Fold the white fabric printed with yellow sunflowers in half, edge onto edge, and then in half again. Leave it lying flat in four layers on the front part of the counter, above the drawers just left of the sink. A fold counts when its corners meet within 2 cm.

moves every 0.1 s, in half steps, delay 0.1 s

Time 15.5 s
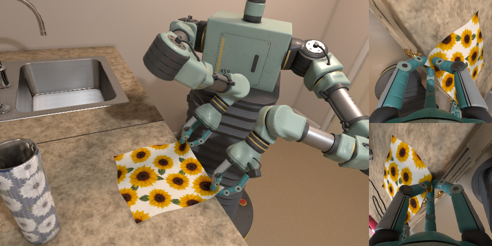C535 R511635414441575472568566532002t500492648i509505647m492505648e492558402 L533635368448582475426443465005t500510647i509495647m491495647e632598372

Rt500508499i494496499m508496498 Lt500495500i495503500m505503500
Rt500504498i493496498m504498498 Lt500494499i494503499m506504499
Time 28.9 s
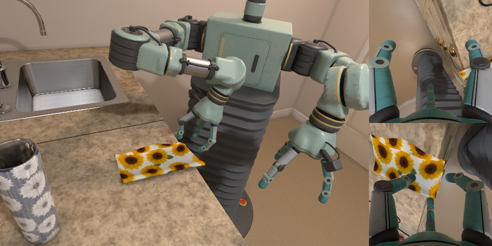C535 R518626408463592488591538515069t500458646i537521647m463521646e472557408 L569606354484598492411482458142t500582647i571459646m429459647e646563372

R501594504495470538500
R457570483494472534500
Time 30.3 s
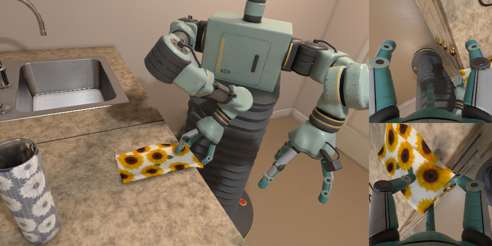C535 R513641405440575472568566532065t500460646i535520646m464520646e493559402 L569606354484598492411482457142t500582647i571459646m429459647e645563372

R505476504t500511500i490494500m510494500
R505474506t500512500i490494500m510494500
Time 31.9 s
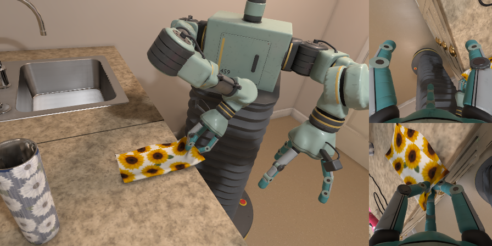C535 R515635406440575471568566532001t500492645i508505645m493505645e494555402 L569606354484598492411482458142t500582647i571459646m429459647e645563372

hold
hold
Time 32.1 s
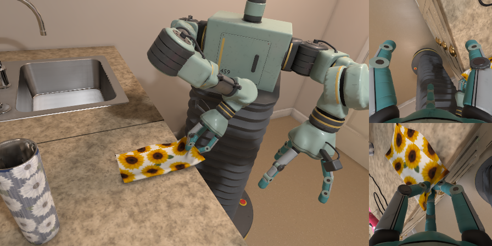C535 R515635406440575471568566532001t500492645i507505645m493505645e494555402 L569606354484598492411482458142t500582647i571459646m429459647e645563372

hold
hold
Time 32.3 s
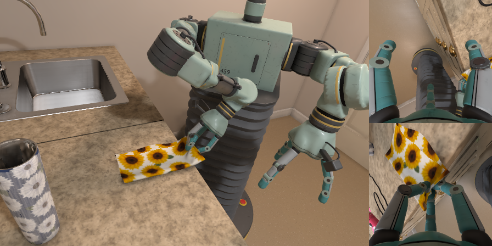C535 R515635406440575471568566532001t500492645i507505645m493505645e494555402 L569606354484598492411482458142t500582647i571459646m429459647e645563372

hold
R492490500504500493500
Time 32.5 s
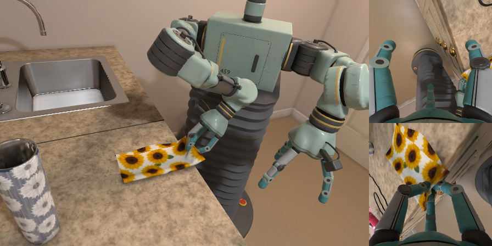C535 R515635406440575471568566532001t500492646i507505645m493505645e494555402 L569606354484598492411482458142t500582647i571459646m429459647e645563372

R485478496508498486500
R472458490514500475500
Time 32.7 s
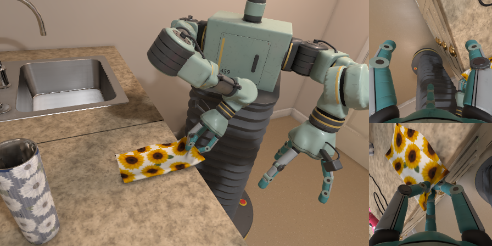C535 R515634406442576472569565533001t500492646i507505645m493505645e491554403 L569606354484598492411482457142t500582647i571459646m429459647e645563372

R462442487516500465500
R453432482518500459500
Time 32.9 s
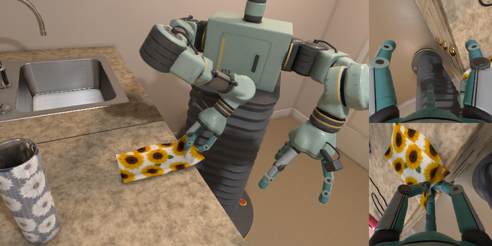C535 R514632405445579474572561535001t500492646i507505645m493505645e487553404 L569606354484598492411482457142t500582647i571459646m429459647e645563372

R447430481519500456500
R442436477519500456500
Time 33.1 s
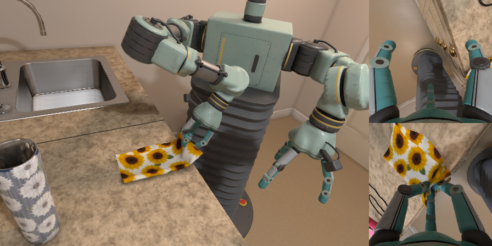C535 R511628404454586478578551537001t500492646i507505645m493505645e474550408 L569606354484598492411482457142t500582647i571459646m429459647e645563372

R437444473521500456500
R432456470521502456500
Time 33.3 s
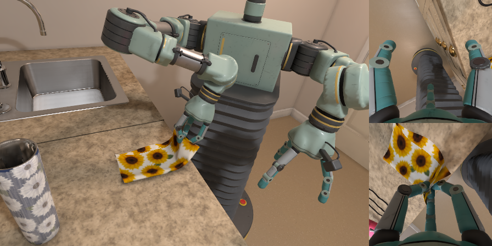C535 R507623402465592483583539540001t500492646i507505645m493505645e461548415 L569606354484598492411482458142t500582647i571459646m429459647e645563372

R426470468521502456500
R422484467519502456500
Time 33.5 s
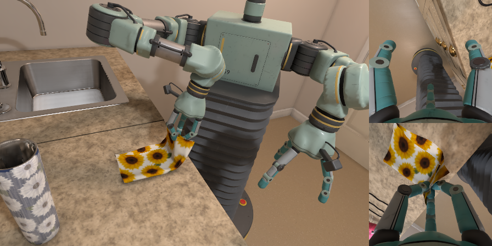C535 R502619400476596489587527541001t500492646i507505645m493505645e450548423 L569606354484598492411482458142t500582647i571459646m429459647e646563372

R419494464519500456500
R419504464519500456500
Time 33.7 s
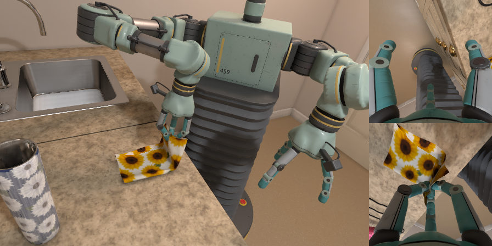C535 R496617397488599495590513542001t500492646i507505645m493505645e441551431 L569606354484598492411482458142t500582647i571459646m429459647e646563372

R421514464519500456500
R424524467519502456500
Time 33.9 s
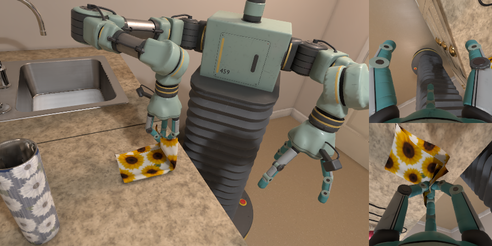C535 R489618394503600502591497542001t500492646i507505645m493505645e433556440 L569606354484598492411482458142t500582647i571459646m429459647e646563372

R426534468519502456500
R432542470519502456500
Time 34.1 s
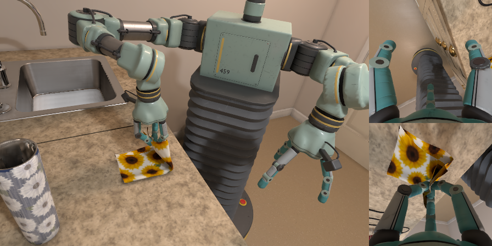C535 R485619392512599506590486542001t500492646i507505645m493505645e431558442 L569606354484598492411482458142t500582647i571459646m429459647e646563372

R436550471519500456500
R445550476516500459500
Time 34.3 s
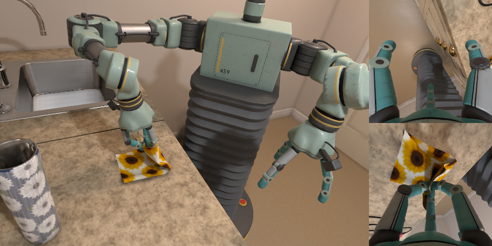C535 R479622389524596511588473540001t500492646i507505645m493505645e429562444 L569606354484598492411482458142t500582647i571459646m429459647e646563372

R452548480515500463500
R465538486510500472500
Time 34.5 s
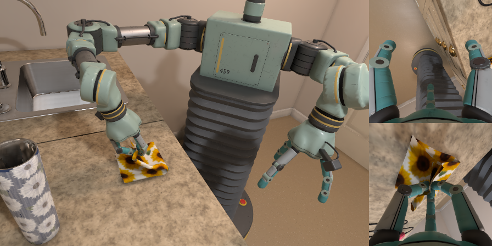C535 R474627387538591517583458538001t500492646i507505645m493505645e429568444 L569606354484598492411482458142t500582647i571459646m429459647e646563372

R476526491508500479500
R487514496
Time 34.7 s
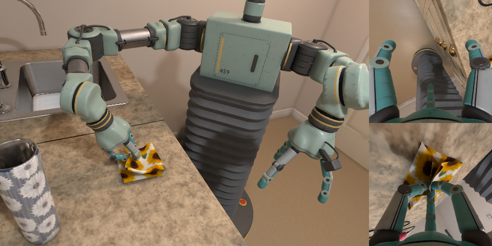C535 R471630386544587520579451536001t500492646i507505645m493505645e430570443 L569606354484598492411482458142t500582647i571459646m429459647e646563372

hold
hold
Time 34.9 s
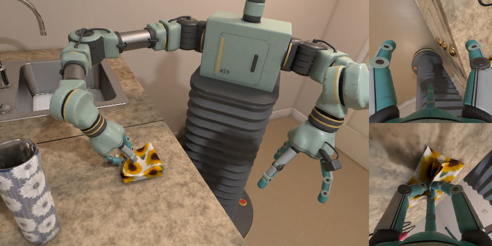C535 R470632385549585521577447536001t500492646i507505645m493505645e430572442 L569606354484598492411482458142t500582647i571459646m429459647e646563372

hold
hold
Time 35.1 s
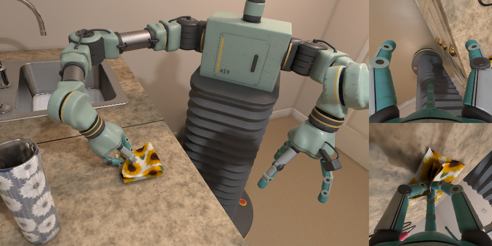C535 R469632385549585521577447536001t500492646i507505645m493505645e430572442 L569606354484598492411482458142t500582647i571459646m429459647e646563372

hold
hold
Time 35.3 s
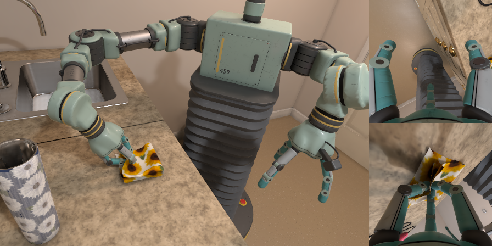C535 R469632385549585521577447536001t500492646i507505645m493505645e430572442 L569606354484598492411482458142t500582647i571459646m429459647e646563372

R504496501
hold
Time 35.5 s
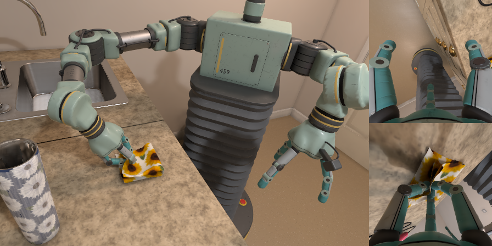C535 R469632385549585521577447535001t500492646i507505645m493505645e430572442 L569606354484598492411482457142t500582647i571459646m429459647e646563372

hold
R501496502502500501500
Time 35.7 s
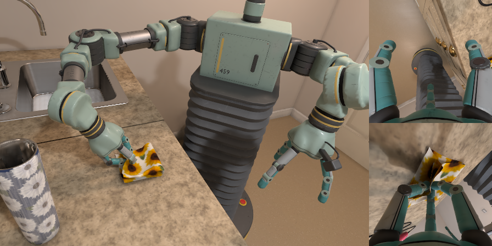C535 R470632385548585521577447535001t500492646i507505645m493505645e430572442 L569606354484598492411482457142t500582647i571459646m429459647e646563372

R501498502
hold
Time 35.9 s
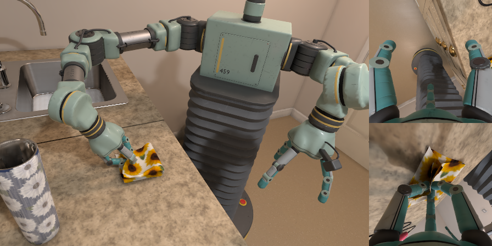C535 R470632385548585522577447535001t500492646i507505645m493505645e431571442 L569606354484598492411482457142t500582647i571459646m429459647e646563372

hold
hold
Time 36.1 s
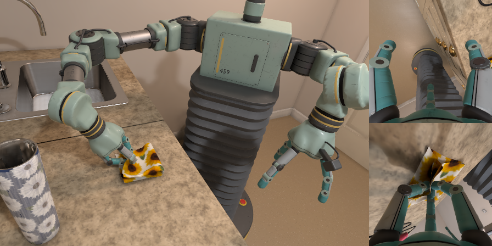C535 R470632385548585522577447535001t500492646i507505645m493505645e431571441 L569606354484598492411482458142t500582647i571459646m429459647e646563372

Rm507495496
R501498502498500501500t500504497i495497497m504497497
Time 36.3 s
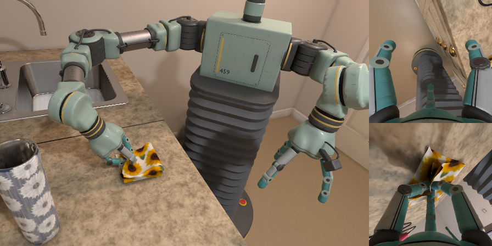C535 R470632385548585522577447535001t500492646i507505645m493505645e431571441 L569606354484598492411482458142t500582647i571459646m429459647e646563372

R498498501494500515500t500494500i505502501m495502501
R492498498488500528500t500494501i506503502m494503502
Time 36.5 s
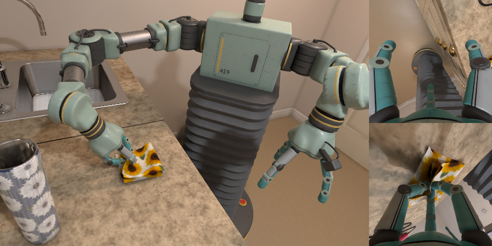C535 R470632385548585522577447535001t500491646i507505645m493505644e430571442 L569606354484598492411482458142t500582647i571459646m429459647e646563372

R488498497482500541500t500485501i514508502m486508502
R485500496479500544500t500494501i506503502m494503502
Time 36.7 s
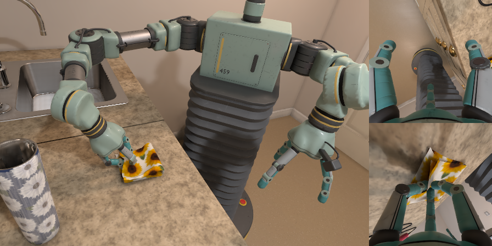C535 R469632385544588520580452536007t500488646i510506645m490506645e430570442 L569606354484598492411483458142t500582647i571459646m429459647e646563372

R481500492478500546500t500489500i510505500m490506500
R478500491478500546500t500497500i503502500m497502500
